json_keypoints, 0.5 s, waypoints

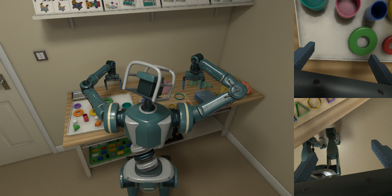R 285 -304 289, 0 0 -100, 0 -100 0, 110. L 520 297 140, -17 -2 -98, -8 100 -1, 110. Base. Camera -686 -4 909, 81 1 -59, 1 -100 -1
{"right": {"points": [285.2, -303.6, 409.1, 285.4, -238.5, 289.1, 285.1, -368.5, 289.1]}, "left": {"points": [540.2, 299.6, 258.1, 514.4, 361.8, 139.4, 524.9, 232.3, 140.4]}, "base": [0.0, 0.0, 0.000]}

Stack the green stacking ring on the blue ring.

{"right": {"points": [285.2, -303.5, 409.0, 285.4, -238.5, 289.0, 285.2, -368.5, 289.0]}, "left": {"points": [542.8, 364.8, 206.2, 520.5, 429.2, 87.9, 523.7, 299.3, 88.0]}, "base": [-0.2, 0.1, 0.000]}
